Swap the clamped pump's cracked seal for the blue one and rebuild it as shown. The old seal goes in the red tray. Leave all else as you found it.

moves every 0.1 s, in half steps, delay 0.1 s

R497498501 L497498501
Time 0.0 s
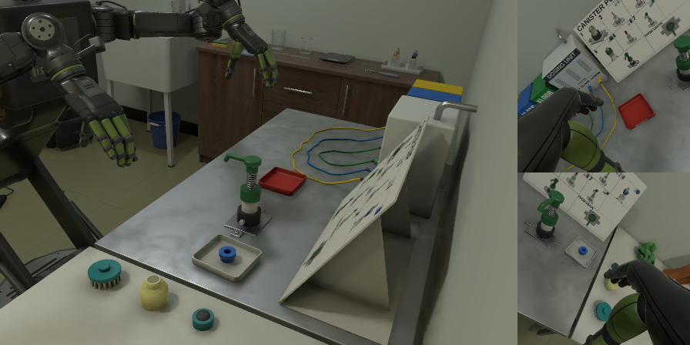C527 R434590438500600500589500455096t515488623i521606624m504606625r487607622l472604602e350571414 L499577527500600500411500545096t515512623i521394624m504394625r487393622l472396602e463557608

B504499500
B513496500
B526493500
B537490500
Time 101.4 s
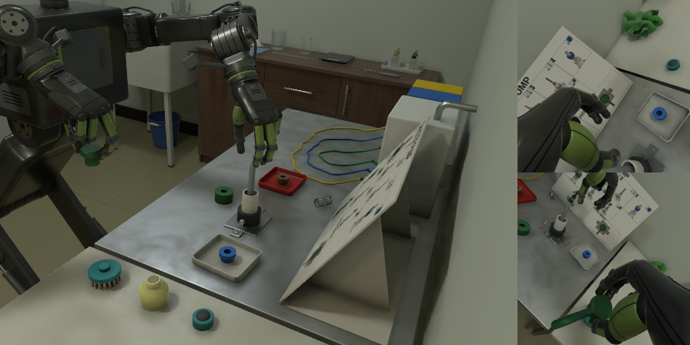C527 R431585428499600500598501479030t515523624i524567625m506569625r490543556l478542551e352563387 L500593442500600501439499579046t515484624i524423626m506423626r490460566l479461560e489546536

L476558435e477532433
L478572446
L481580457
L483586469
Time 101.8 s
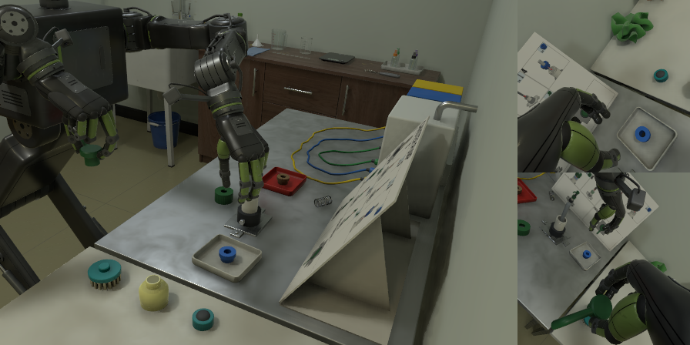C527 R431585428499600500598501479030t515523624i524567625m506569625r490543556l478542551e352563387 L495607427500600501439499579046t515484624i524423626m506423626r490460566l479461560e483554523

L489584482e485566476
L494582494e488580492
L497572501e490570499
L501556504e491550497
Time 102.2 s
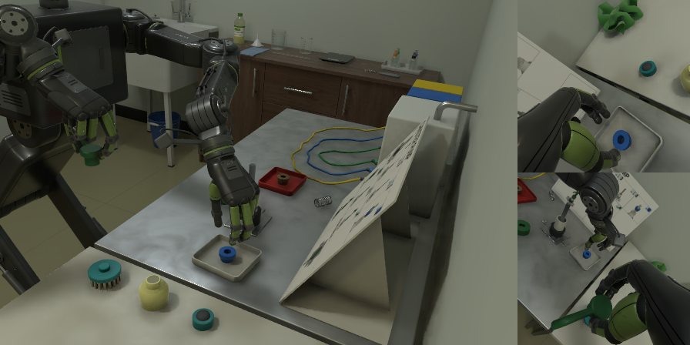C527 R431585428499600500598501479030t515523624i524567625m506569625r490543556l478542551e352563387 L493626423500600500439499579046t515484624i524423626m506423626r490460566l479461560e481569520

L501534504e492532497
L499514504
hold
hold
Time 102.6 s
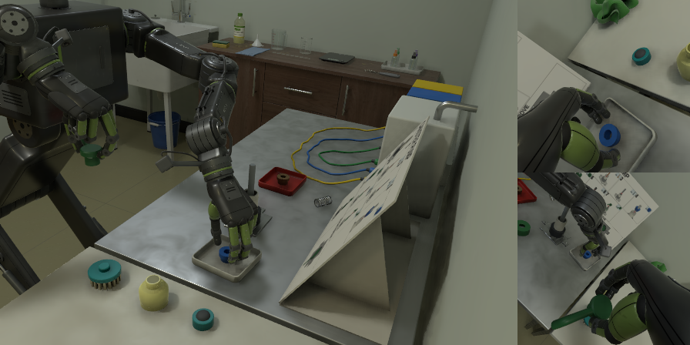C527 R431585428499600500598501479030t515523624i524567625m506569625r490543556l478542551e352563387 L493633424500600500439500579046t515484624i524423626m506423626r490460566l479461560e480574520

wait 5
L501500504t500496500i499503500m500502500
L502502507t501492499i499505499m500504499r500500498l500500498
L500504506t500497500i500502500m500502500r499500500l501500500
L501504504t500501500m501500500r500500501
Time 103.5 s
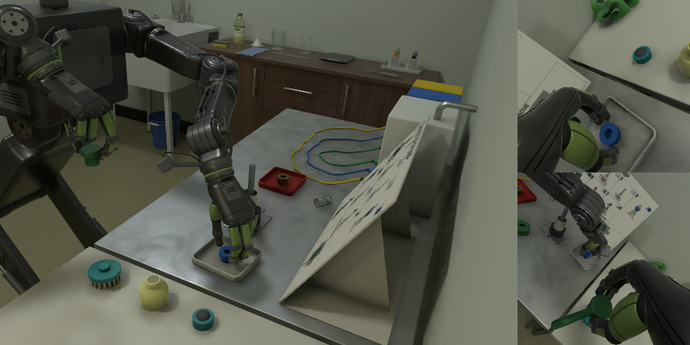C527 R431585428499600500598501479030t515523624i524567625m506569625r490543556l478542551e352563387 L493634424500600500439500579037t516478624i523426625m506426625r490460565l479461559e480574520

Lm500499500l500500501
Lm500499500
L499498502t500501500
hold
Lt500495500i500506500m500505500
hold
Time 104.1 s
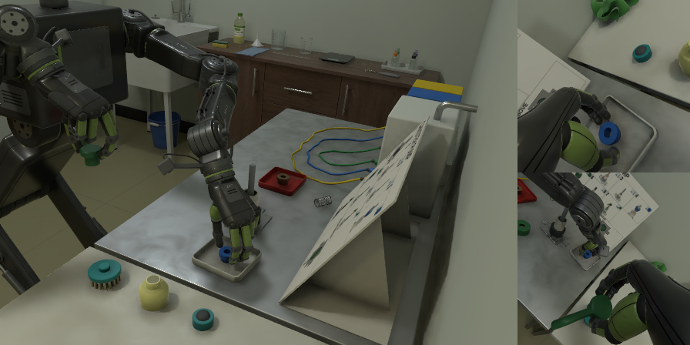C527 R431585428499600500598501479030t515523624i524567625m506569625r490543556l478542551e352563387 L494634424500600500439500579036t515479624i524428626m506427625r490460566l478461560e480574520

Lt500495500i500507500m500505500
Lt500496500i500507500m500505500
Lt500496500i500507500m500505500
Rm500492497 Lt500501500i500501499m500505500
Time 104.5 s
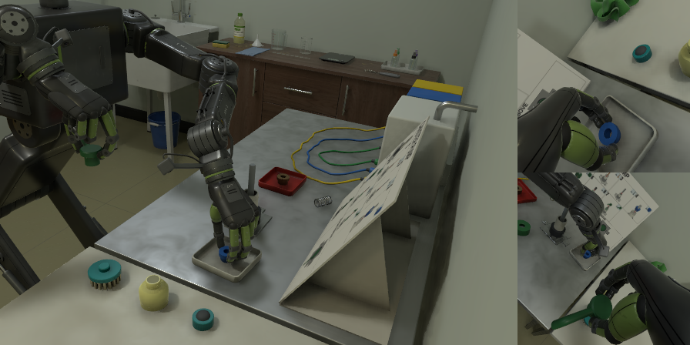C527 R431585428499600500598501479030t515523624i524567625m506569625r490543556l478542551e352563387 L494634424500600500439500579029t515477625i524433626m506432625r490460566l478461560e480574520

Lt500499500i499503499m500501500
Lt501490498i499507498m500503499r500500499l500500499
Lt502482496i499510498m500505498r500500497l501500497
hold
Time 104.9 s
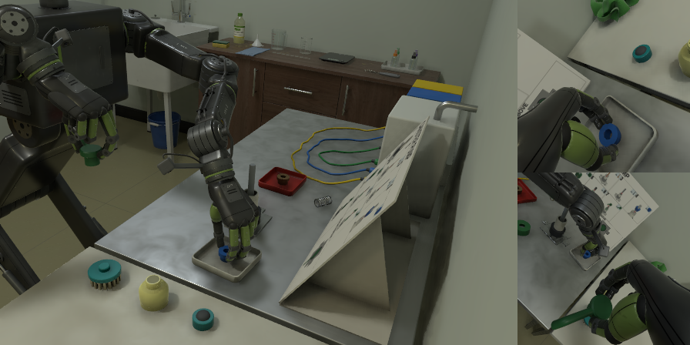C527 R431585428499600500598501479030t515523624i524567625m506569625r490543556l478542551e352563387 L494634424500600500439500579027t515476624i524435626m506434625r490460565l479461559e480574520

Li498510498m500506498r500500497l501499497
Lr500500497l501500497
Li498510497l500500498
Lr500500497l500500498
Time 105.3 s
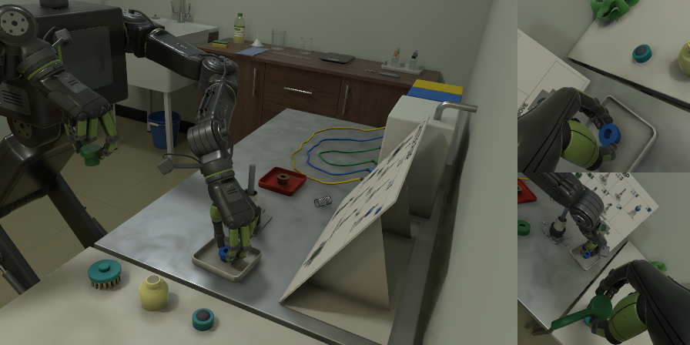C527 R431585428499600500598501479030t515523624i524567625m506569625r490543556l478542551e352563387 L494634424500600500439500579026t515476624i524435626m506434625r491460561l479461555e480574520

hold
Lr500500497l500499498
L499492504
L499484504
L499476502r499499498l500499498
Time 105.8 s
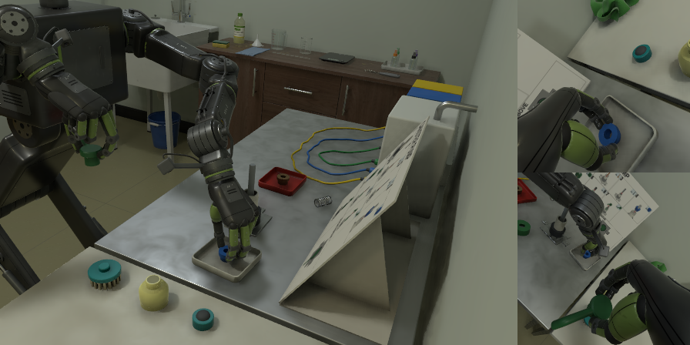C527 R431585428499600500598501479030t515523624i524567625m506569625r490543556l478542551e352563387 L494633424500600500439500579026t515476624i524435626m506434625r491460558l479460553e480574521

L499468502
L499456502
L499448502r500498499
L499440504
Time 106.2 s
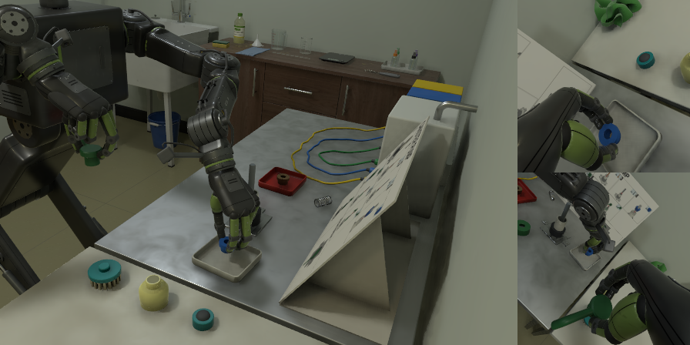C527 R431585428499600500598501479030t515523624i524567625m506569625r490543556l478542551e352563387 L494626424500600500439500579026t515476624i524435626m506434625r490459556l478459551e481570521

L497436503
L499434504
L499436504e502462494
L501436504e501462496
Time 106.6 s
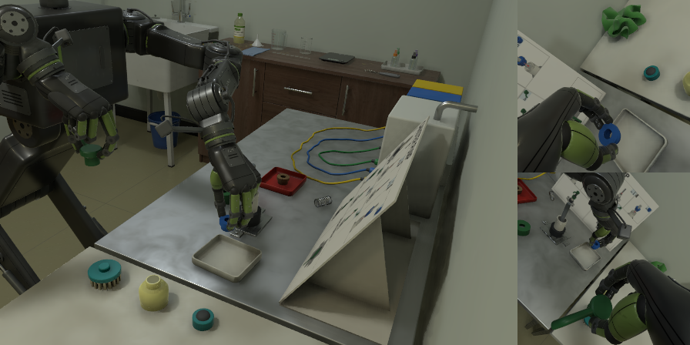C527 R431585428499600500598501479030t515523624i524567625m506569625r490543556l478542551e352563387 L493612424500600500439500579026t515476624i524435626m506434625r490457556l478459551e482562521

L504436508e503466499
L506438519e507468511
L507442528
L510450539
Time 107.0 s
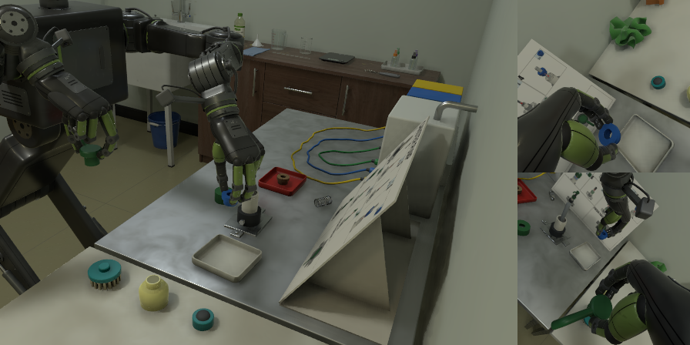C527 R431585428499600500598501479030t515523624i524567625m506569625r490543556l478542551e352563387 L495599427500600500439500579026t515476624i524435626m506434625r490457556l478459551e484555524

L513460549
L514474558
L514484562
L516490563
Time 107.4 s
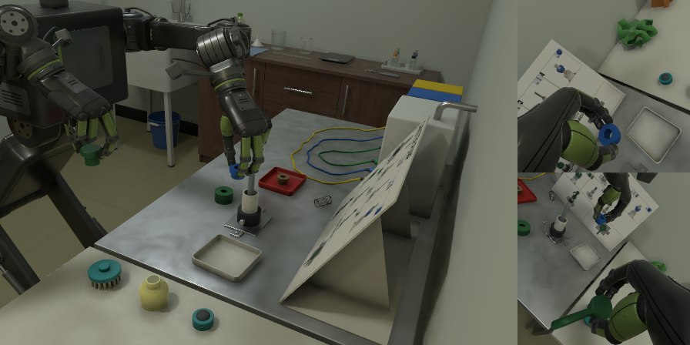C527 R431585428499600500598501479030t515523624i524567625m506569625r490543556l478542551e352563387 L498592437500600500439500579026t515476624i524435626m506434625r490457556l478459551e489553535

L514496562e516498556
L514498564e515500556
L514500564e512504557
L515504560e509504554
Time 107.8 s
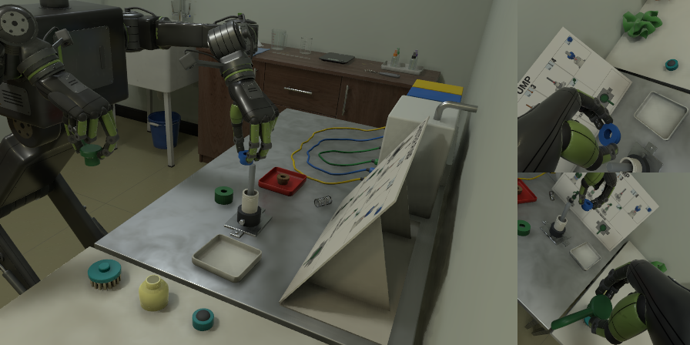C527 R431585428499600500598501479030t515523624i524567625m506569625r490543556l478542551e352563387 L502591453500600500439500579026t515476624i524435626m506434625r490457556l478459551e493554549

L513510553
L507514534
L503520516
L500514506
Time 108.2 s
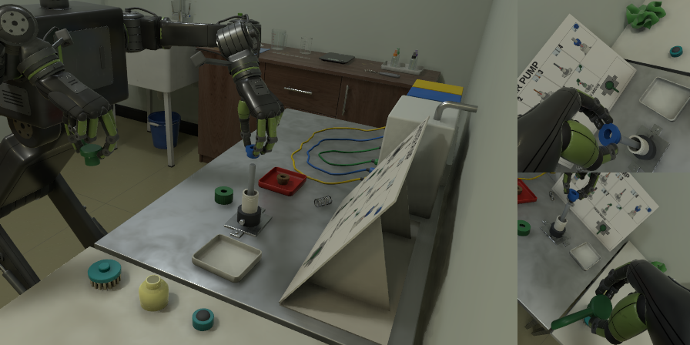C527 R431585428499600500598501479030t515523624i524567625m506569625r490543556l478542551e352563387 L504594460500600500439500579026t515476624i524435626m506434625r490457556l478459551e494556556

hold
hold
hold
L500502500
L499506497
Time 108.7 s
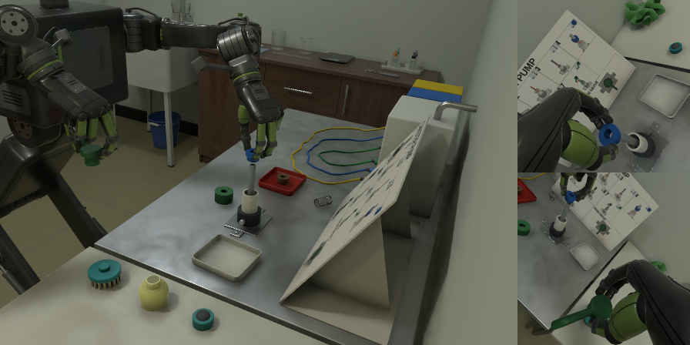C527 R431585428499600500598501479030t515523624i524567625m506569625r490543556l478542551e352563387 L504596460500600500439500579026t515476624i524435626m506434625r490457556l478459551e494556556

L497508497
L497506497
L498504499
L499500502
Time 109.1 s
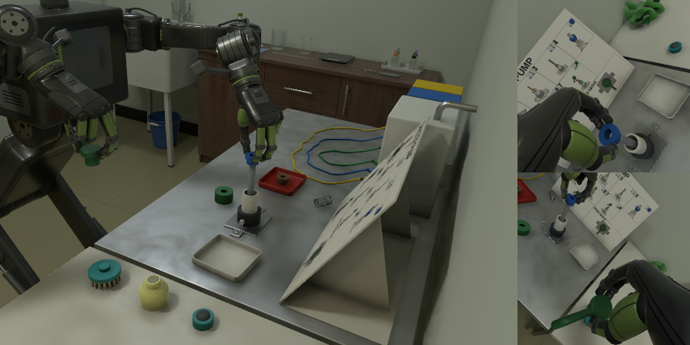C527 R431585428499600500598501479030t515523624i524567625m506569625r490543556l478542551e352563387 L504598459500600500439500579026t515476624i524435626m506434625r490457556l478459551e494557555

hold
hold
L501500503
hold
L499502504
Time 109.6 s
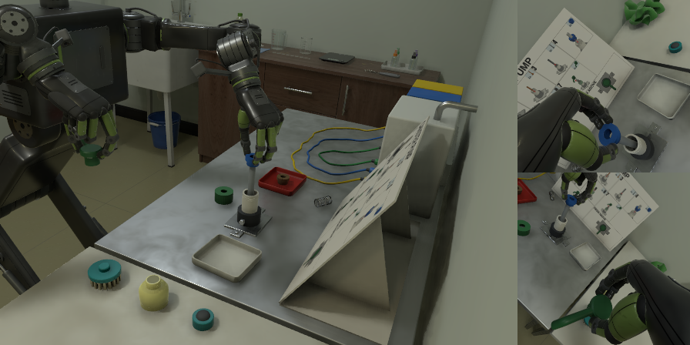C527 R431585428499600500598501479030t515523624i524567625m506569625r490543556l478542551e352563387 L504598459500600500439500579026t515476624i524435626m506434625r490457556l478459551e494557555

L499504504
L499508502t503484496m499506497
L499508502
L499510504
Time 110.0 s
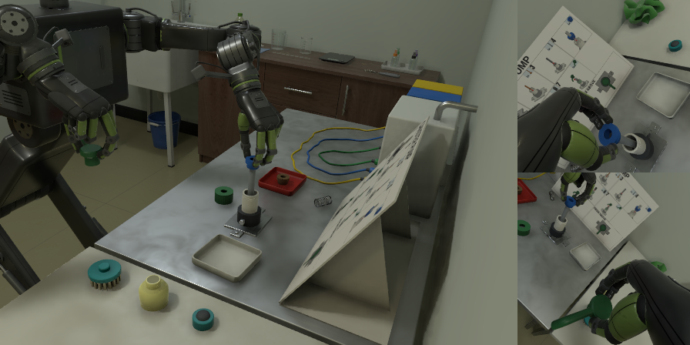C527 R431585428499600500598501479030t515523624i524567625m506569625r490543556l478542551e352563387 L504600459500600500439500579026t515476624i524435626m506435625r490457556l478459551e494559555

L499512504
L499516504
L499520502
L499524502
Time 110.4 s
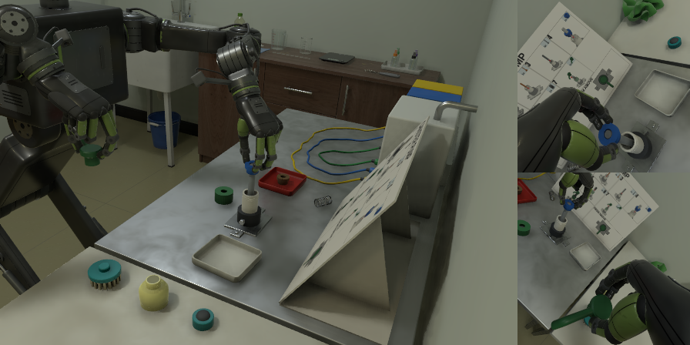C527 R431585428499600500598501479030t515523624i524567625m506569625r490543556l478542551e352563387 L504604459500600500439500579026t516476624i524435626m505435624r490457556l478459551e494561556

L499524502
L497526503
L497526503
L499522504
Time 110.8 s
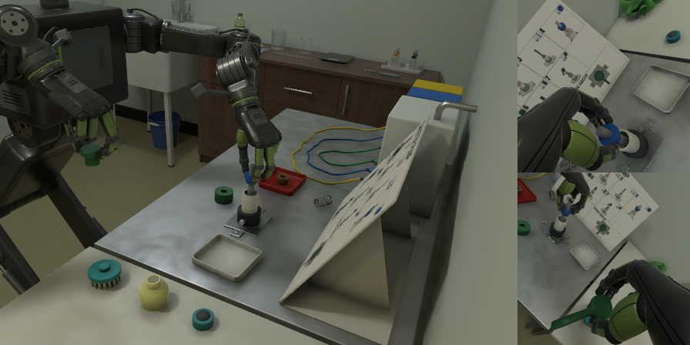C527 R431585428499600500598501479030t515523624i524567625m506569625r490543556l478542551e352563387 L504610459500600500439500579026t516476624i524435626m505435624r490457556l478459551e494564556

L499520504e500502500
L499516502e500500500
L499512502t501484496m501505499e499504496
L499506502e499510497
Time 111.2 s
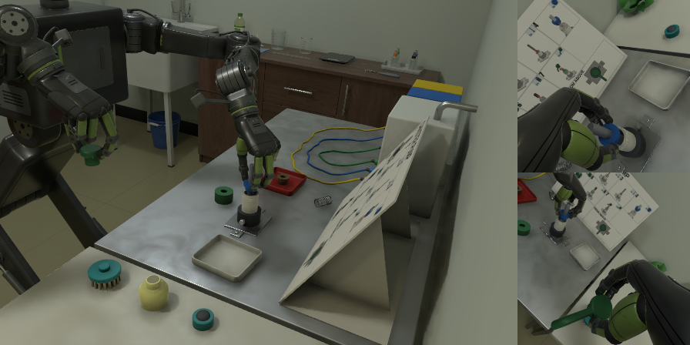C527 R431585428499600500598501479030t515523624i524567625m506569625r490543556l478542551e352563387 L504614459500600500439500579026t516476624i524435626m506435625r490457556l478459551e494565556

Le500504500
hold
hold
L499500502
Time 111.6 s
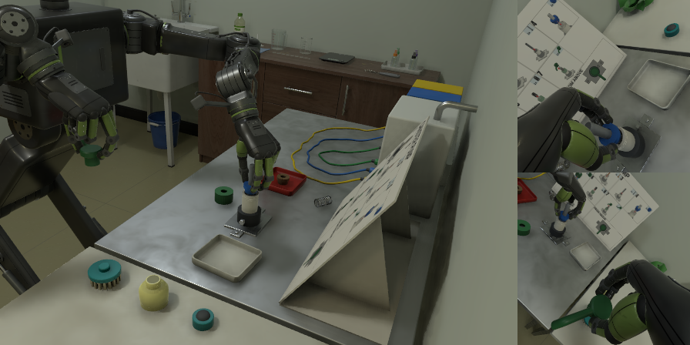C527 R431585428499600500598501479030t515523624i524567625m506569625r490543556l478542551e352564387 L504615459500600500439500579026t515476624i524435626m507434625r490457556l478459551e494565556

L499504504
L499506504
L499506504
L499506504
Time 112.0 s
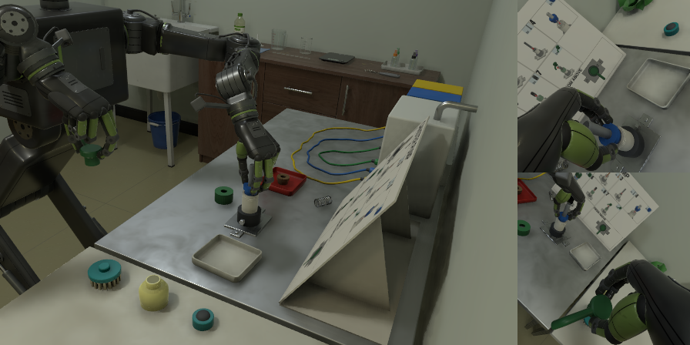C527 R431585428499600500598501479030t515523624i524567625m506569625r490543556l478542551e352564387 L504616459500600500439500579026t515476624i524435626m507434625r490457556l478459551e494566556

L499506504
L499506502
L499506502
L499504502
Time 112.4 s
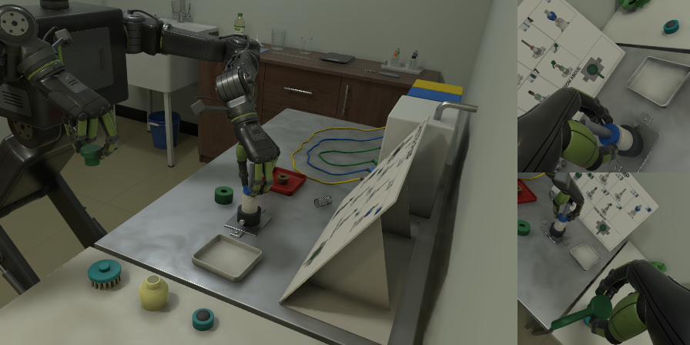C527 R431585428499600500598501479030t515523624i524567625m506569625r490543556l478542551e352564387 L504618459500600500439500579026t515476624i524435626m507434625r490457556l478459551e493567556

L499502502
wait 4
L497500501
hold
hold
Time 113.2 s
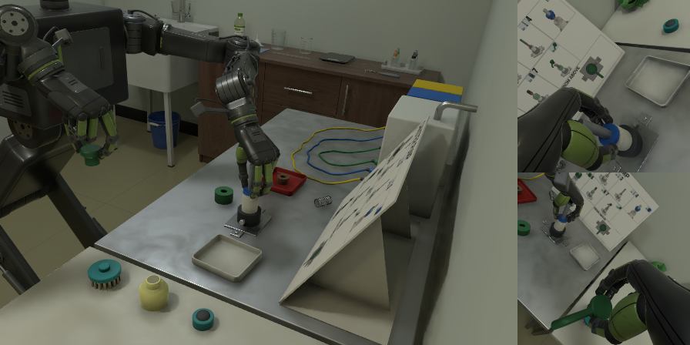C527 R431585428499600500598501479030t515523624i524567625m506569625r490543556l478542551e352564387 L504618459500600500439500579026t514476624i524435626m506434625r490457556l478459551e493568556

Rt501518496m501491497 Lt503482495m499507497
Lt504480495i498511497m499508497
Lt504478494i498512497m500509497
hold
Lt501489498i499506499m500504499
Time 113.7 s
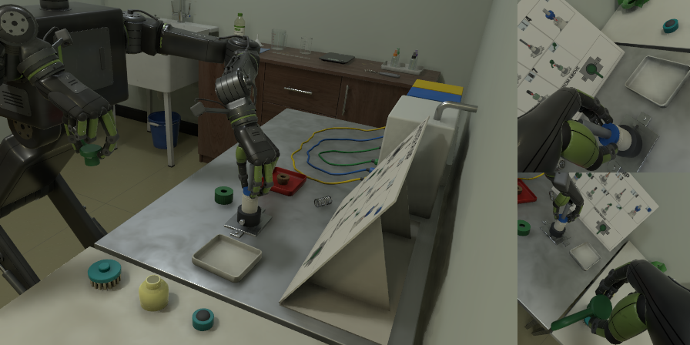C527 R431585428499600500598501479031t515522624i524567625m507569625r490543556l478542551e352564387 L504618459500600500439500579027t515476625i525434626m506434625r490457556l478459551e493568556

Lt499500500i500500499m499500500
Lt500502500i500498500m499498500
Lt500504500i500496500m500496500
L499500504t500509500i500487500m500489500r500501502l500501501
Li499489499m501490500r500503503l501503503
Lt500504500i499493499r500502506l500502505
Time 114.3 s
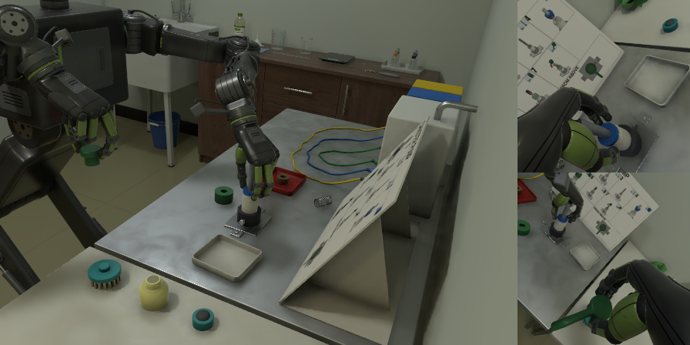C527 R431585428499600500598501479031t515522624i524567625m507569625r490543556l478542551e352564387 L504619459500600500439500579045t515484625i524424626m506424625r490459558l478460552e493568556

Lr500501504
Lt501499500r500500503l500500502
Li500501500r500500502l501500502
Lt500499500r500500502
Lr500500502l501500502
Lr500500502l500500502
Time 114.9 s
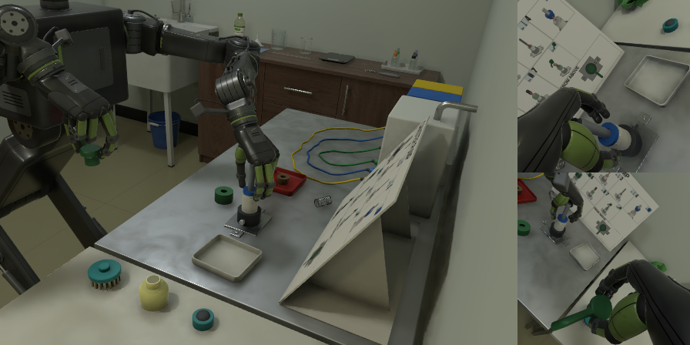C527 R431585428499600500598501479031t515522624i524567625m507569625r490543556l478542551e352564387 L504619459500600500439500579046t515484625i524423625m506422625r490460564l479461558e493568556

Lr500500502
Lr500500502
L499490502t500506500i500494500m500494500l500500501
L499476502
L499460502
Rt502519495i499492498 L499446504
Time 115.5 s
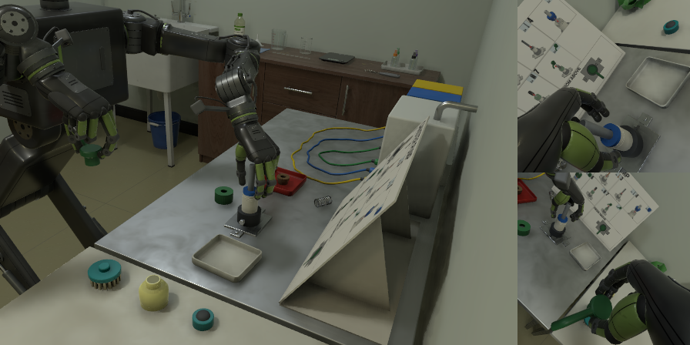C527 R431585428499600500598501479031t515522624i524567625m507569625r490543556l478542551e352564387 L504615459500600500439500579056t515489625i524418625m506417625r490460566l478461560e494566556

L499434504
L499430504
L495430509e501462503
L490434518e501462511
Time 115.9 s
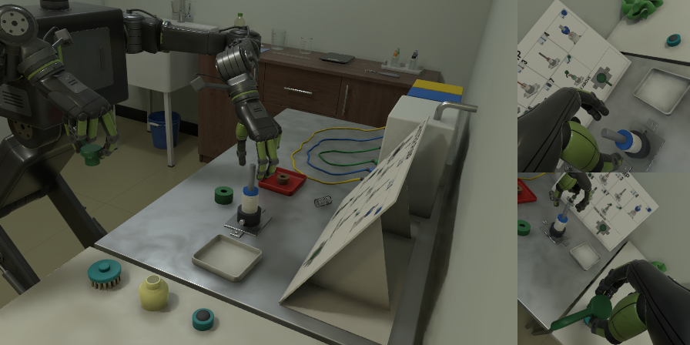C527 R431585428499600500598501479031t515523624i524567625m507569625r490543556l478542551e352563387 L504602459500600500439500579058t515489625i524417625m506416625r490460566l478461560e494558556

L480450533e500470523
L467478552
L459494562
L459500562
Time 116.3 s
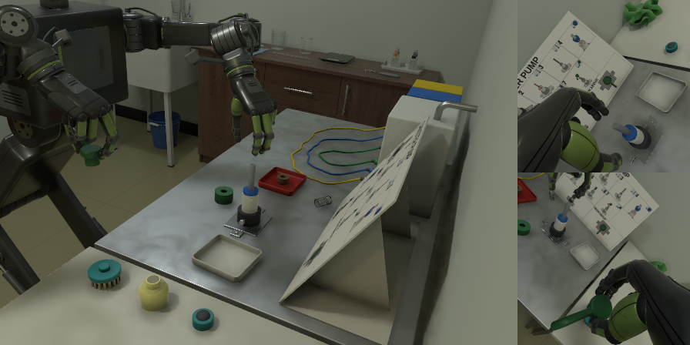C527 R431585428499600500598501479031t515523624i524567625m507569625r490543556l478542551e352563387 L497593470500600500439501579058t515489625i524417625m506416625r490460566l478461560e494555565

Rt503518496i498491498m499491496 L463512559
L464528555
L470544545
L478558533
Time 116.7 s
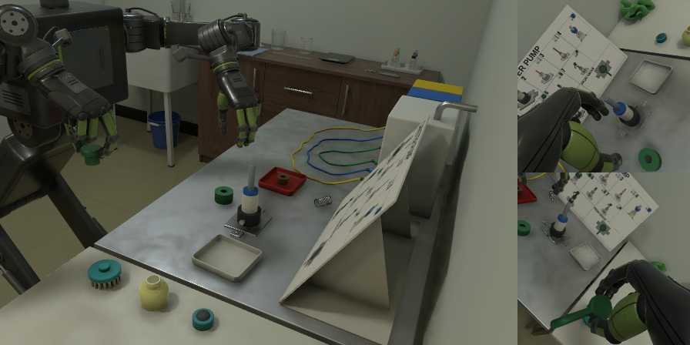C527 R431585428499600500598501479031t517522624i524567626m506568624r490543556l478542551e352563387 L491598480500600500439501579058t515489625i524417625m506416625r490460566l478461560e493558576

L486566521
Rt500519496 L494572511e496532511
L497572503
L497570501
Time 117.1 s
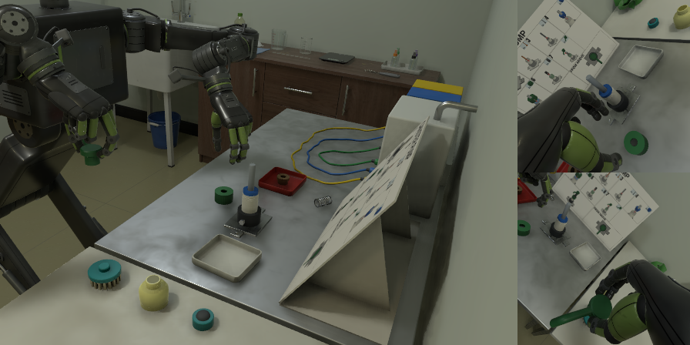C527 R431585428499600500598501479031t517522625i523567626m506568624r490543556l478542551e352563387 L489613484500600500439500579058t515489625i524417625m506416625r490460566l478461560e492566578

L497566501
L498560499
L498552499
L499542502
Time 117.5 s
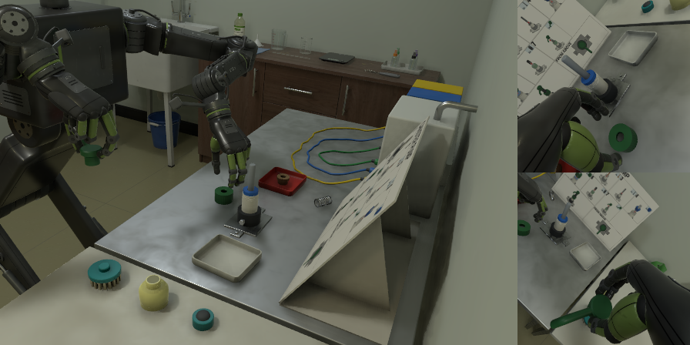C527 R431585428499600500598501479031t516522625i523567626m506569624r490543556l478542551e352563387 L488629483500600500439500579058t515489625i524417625m506416625r490460566l478461560e491574578

L499526502
hold
hold
Rt500519495m500492498
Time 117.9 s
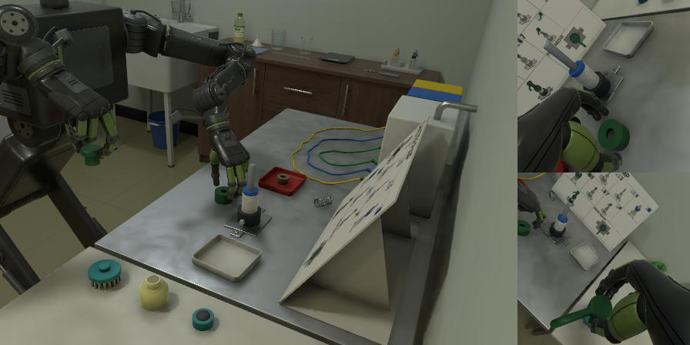C527 R431585428499600500598501479031t516522625i523567626m506569624r490543556l478542551e352563387 L488633483500600500439500579058t515489625i524417625m506416625r490460566l478461560e491576578

hold
hold
L499506504t500498500i500501500e501498498
L499516504t500493500i500503500m500503500r500500499l501500499e499502496
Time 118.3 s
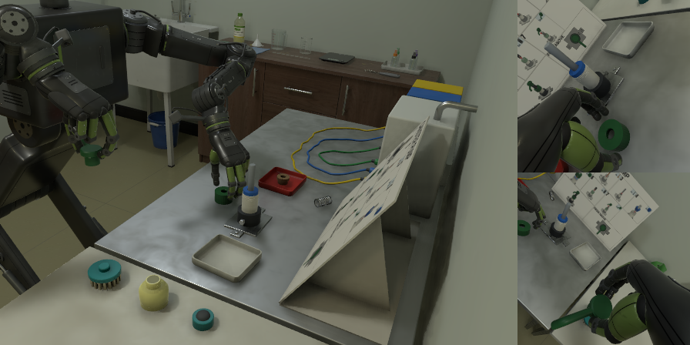C527 R431585428499600500598501479031t515523625i524568626m506569625r490543556l478542551e352563387 L488633483500600500439500579058t515489625i524417625m506416625r490460566l478461560e491576578

L499518502t500499500i500501500m500501500r499500500l501500500
L497516501i500501500m500502500r499500500
Lt500502500r500500501
L499502502
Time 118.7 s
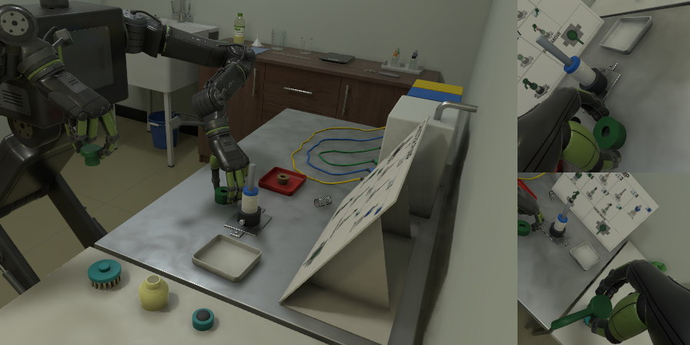C527 R431585428499600500598501479031t515523625i524568626m506569625r490543556l478542551e352563387 L488637483500600500439500579054t515487625i524419625m506418625r489460566l479461560e490577578

hold
hold
Lt500495500i500505500m500505500
hold
Li500505500m500505500
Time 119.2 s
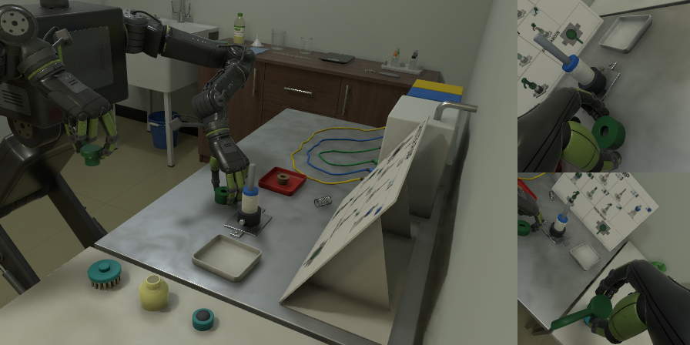C527 R431585428499600500598501479031t515523625i524568626m506569625r490543556l478542551e352563387 L488637483500600500439500579049t515485625i524421625m506421625r490460566l479461560e490578578

Lt500496500i500505500m500505500
Lt500496500i500505500m500505500
Lt500496500i500505500m500505500
Lt500501500i500499500m500502500
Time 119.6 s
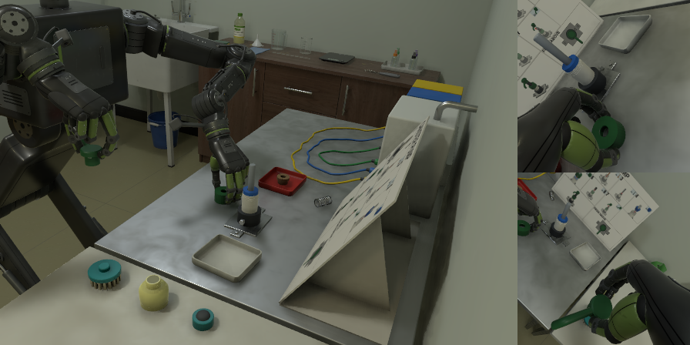C527 R431585428499600500598501479031t515523625i524568626m506569625r490543556l478542551e352563387 L488637483500600500439500579041t515482625i524426626m506427626r490460566l479461560e490578578

Lt501491498i499503499m500503499r500500499l500499499
Lt502481496i499508498m500507497r500500497l500500498
Lt502475494i499512498m500510497l501500497
Lm499510497r500500497l501500497
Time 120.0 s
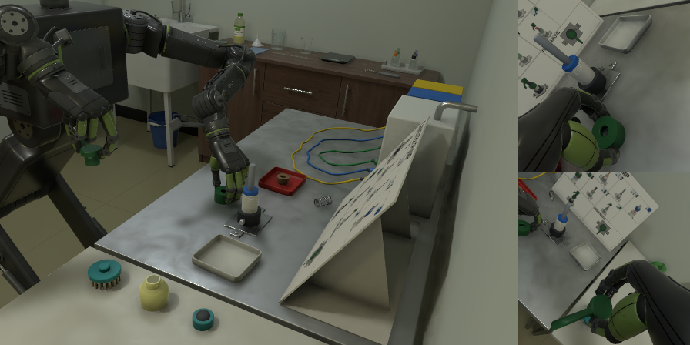C527 R431585428499600500598501479031t515523625i524568626m506569625r490543556l478542551e352563387 L488637483500600500439500579038t515480624i524427625m507428625r490460564l479461558e490578578

Li499513498m499511497r500500497
Lr500500497l500500497
Lr500500497
hold
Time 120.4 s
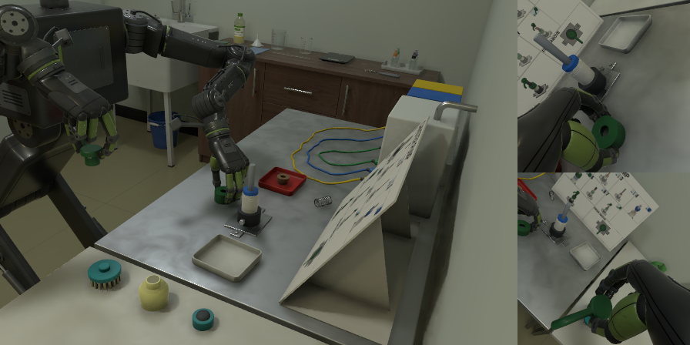C527 R431585428499600500598501479031t515523625i524568626m506569625r490543556l478542551e352563387 L488637483500600500439500579037t515480624i524427626m506429625r490460561l479461554e490578578

L499496504r500499497l500499498
L497486503
L497474501
L500470500r500499498l500499499
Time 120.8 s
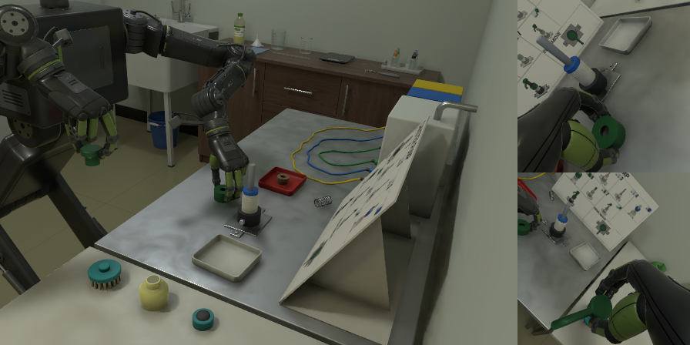C527 R431585428499600500598501479031t515523625i524568626m506569625r490543556l478542551e352563387 L488634483500600500439500579037t515480624i524427626m506429625r490459558l479460552e491576578

L500468500
L499458502
L501448503i498512497r499499499l500499499
L501440503
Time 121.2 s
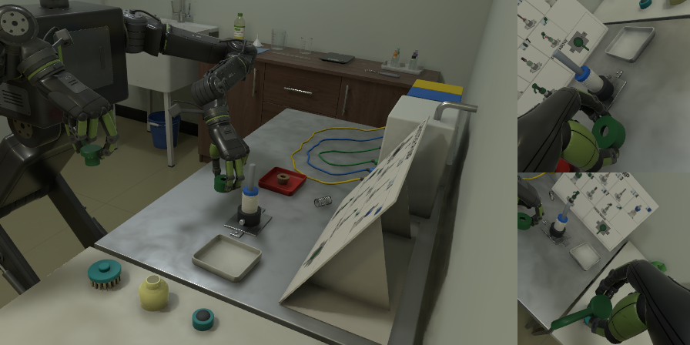C527 R431585428499600500598501479031t515523625i524568626m506569625r490543556l478542551e352563387 L488625483500600500439500579037t515480624i524427626m506429625r490458556l478459551e491572578

L499436502e506460500
L497434501
L497434501
L497436501
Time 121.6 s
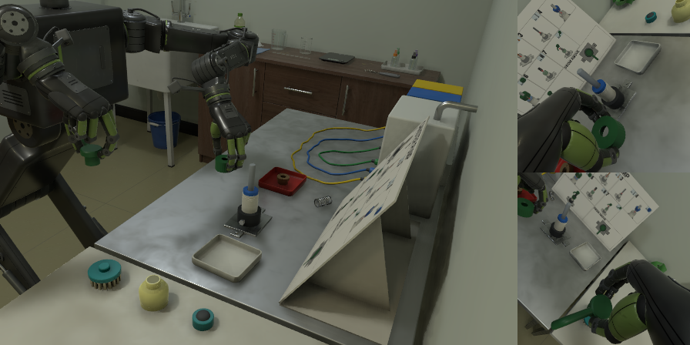C527 R431585428499600500598501479031t515523625i524568626m506569625r490543556l478542551e352563387 L488611483500600500439500579037t515480624i523427625m506429625r490458556l478458551e492564578

L500436500
L504436495
L510438489
L519448477
